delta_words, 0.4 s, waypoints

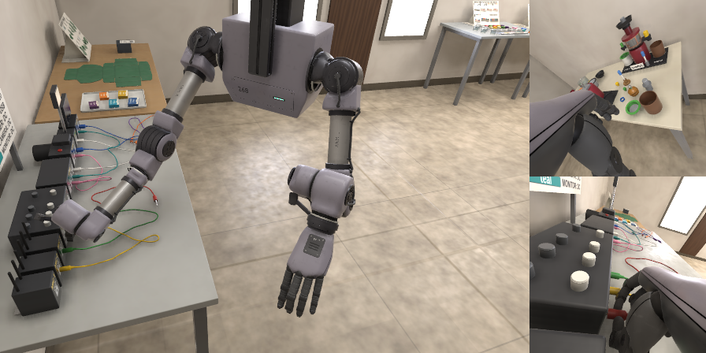R -566 866 858, -32 95 1, -2 -2 100, 0, tips 14 35 108, 22 56 109, 5 45 62, -12 43 56, -28 41 51. L 109 636 511, 0 100 0, 45 0 89, 96, tips 15 12 123, 26 -106 124, 5 -106 125, -16 -106 122, -40 -102 103. Base. Camera 897, 4 57 82, 100 -6 0

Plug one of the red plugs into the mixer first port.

R left 6 up 2 near 4 tipaway 0 close 1t506518490i499484490m500500500r500500500l500499500 L left 1t500500500i500500500m500500500l500500500 B500500500
